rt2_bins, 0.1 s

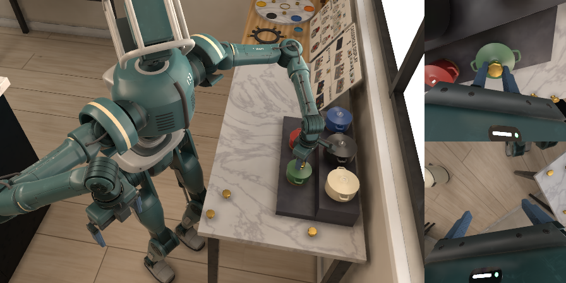R 275 -382 380, 0 0 -100, 0 100 0, 110. L 462 285 116, 0 0 -100, -2 -100 0, 31. Base. Camera 737 -598 1216, -41 52 -75, 78 63 1

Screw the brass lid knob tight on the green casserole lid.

0 128 128 128 128 128 128 0 128 128 128 128 128 95 252 128 128 128
